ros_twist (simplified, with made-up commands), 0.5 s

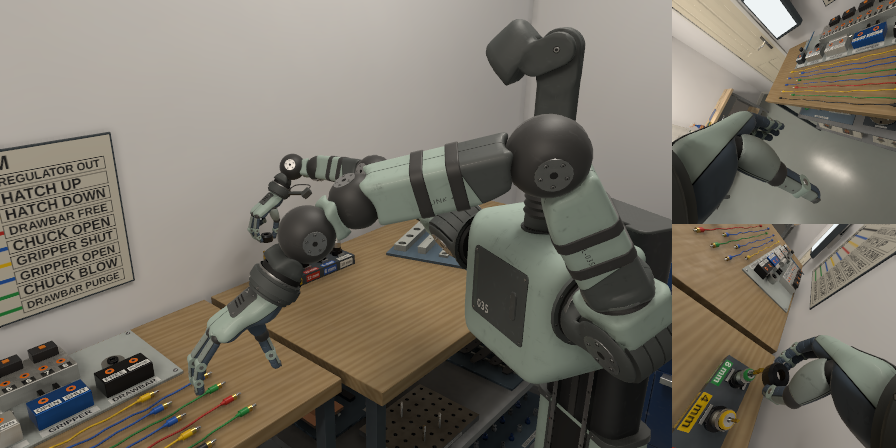R 365 -715 1020, -1 0 -100, 98 18 -1, 28, tips 13 19 105, 20 59 105, 5 59 105, -8 36 47. L 570 72 1155, 0 0 -100, -100 0 0, 81, tips 13 10 103, 18 -89 104, 3 -89 105, -11 -90 102. Base. Camera 644 697 1579, -30 -89 -35, -94 33 -3

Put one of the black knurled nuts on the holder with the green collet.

right_twist: {linear: {x: 0.014, y: 0.014, z: -0.025}, angular: {x: -0.01, y: 0.00, z: 0.14}}
right_gripper: {position: 0.013}
right_thumb: {thumb_x: -0.002, thumb_y: -0.010, thumb_z: 0.002}
right_index: {index_x: 0.002, index_y: 0.004, index_z: 0.000}
right_middle: {middle_x: 0.000, middle_y: 0.006, middle_z: 0.001}
right_ring: {ring_x: 0.000, ring_y: 0.000, ring_z: 0.000}
left_twist: {linear: {x: 0.000, y: -0.001, z: 0.000}, angular: {x: 0.00, y: 0.00, z: 0.00}}
left_gripper: {position: 0.081}
left_thumb: {thumb_x: 0.000, thumb_y: 0.000, thumb_z: 0.000}
left_index: {index_x: 0.000, index_y: 0.000, index_z: 0.000}
left_middle: {middle_x: 0.000, middle_y: 0.000, middle_z: 0.000}
left_ring: {ring_x: 0.000, ring_y: 0.000, ring_z: 0.000}
cmd_vel: {linear: {x: 0.000, y: 0.000}, angular: {z: 0.000}}
